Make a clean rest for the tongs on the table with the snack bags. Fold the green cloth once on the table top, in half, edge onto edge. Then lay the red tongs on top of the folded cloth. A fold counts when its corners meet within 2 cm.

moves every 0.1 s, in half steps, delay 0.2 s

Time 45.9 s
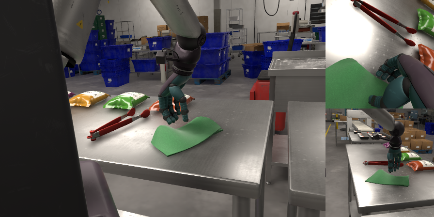C516 R508560437516598485428521566050t515513625i521579626m504577625r488578622l471579611e486453367

R548524483523500524500l501504499
R532534488517500516500
R517536493509500509500
R504532497
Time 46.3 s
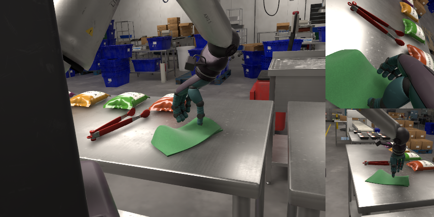C516 R516563435501600499427501568055t515512625i521582625m504582625r487582621l473584609e497458362

R498526499
hold
hold
hold
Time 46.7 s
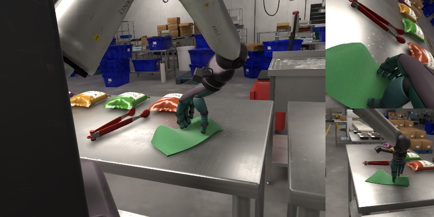C516 R517568435499600501426499568055t515512625i521582625m504582625r487582621l473584609e501461363

Rt500500499
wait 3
R498502499
R503500504
R510500510
R520500522t500500501
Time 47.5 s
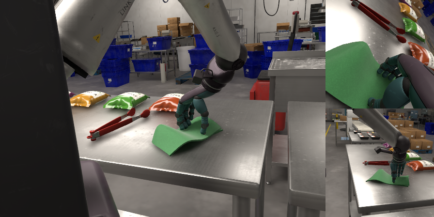C516 R517569435499600501427499568055t515512624i521582625m504582625r487582621l473584609e501461363

R530500532
R537500540
R540500544
R542502545
